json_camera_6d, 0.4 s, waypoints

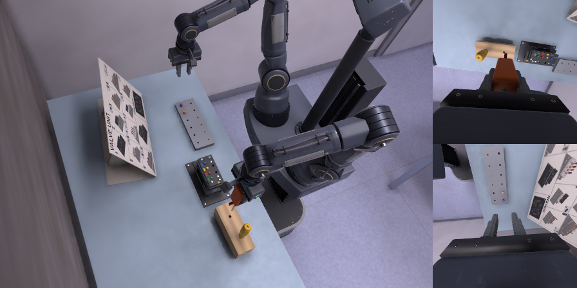R -124 -275 1372, -12 49 86, -91 30 -30, 29. L 79 154 1141, -13 49 86, -45 -80 39, 42. Base. Camera 1349, 12 -49 -86
{"right": {"position": [-0.124, -0.275, 1.372], "rotation": [0.403, 0.819, -0.408, -0.907, 0.298, -0.299], "gripper": 0.029}, "left": {"position": [0.079, 0.154, 1.141], "rotation": [-0.882, 0.339, -0.328, -0.453, -0.803, 0.388], "gripper": 0.042}, "base": [0.000, 0.000, 0.000]}

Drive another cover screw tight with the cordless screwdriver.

{"right": {"position": [-0.125, -0.275, 1.372], "rotation": [0.403, 0.819, -0.408, -0.907, 0.297, -0.299], "gripper": 0.029}, "left": {"position": [0.057, 0.104, 1.140], "rotation": [-0.884, 0.339, -0.321, -0.449, -0.805, 0.387], "gripper": 0.032}, "base": [0.000, 0.000, 0.000]}
